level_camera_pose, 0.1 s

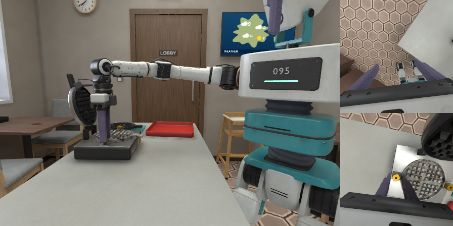R -244 201 690, 0 100 0, -4 0 100, 38. L 222 -97 282, 0 100 0, -67 0 74, 128. Base. Camera 290, 0 15 99, 100 -1 0
R439550423500600500496500600038 L556476321500600500433500574128 B500500500

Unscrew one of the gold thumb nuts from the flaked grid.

R439550423500600500541500591038
